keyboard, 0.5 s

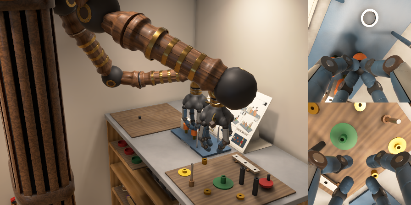R 241 665 1220, 0 100 0, -45 0 89, 40, tips 0 -30 179, 30 0 179, 0 30 179, -30 0 179. L 202 738 1562, 0 100 0, 20 0 -98, 10, tips 0 15 178, 14 1 178, -1 -15 178, -16 1 178. Base. Camera 826, 0 36 93, 100 1 0

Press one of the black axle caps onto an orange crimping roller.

R> x1 L> r1 z23 thumb 0 16 3 index 19 0 4 middle 0 -19 4 ring -19 0 4
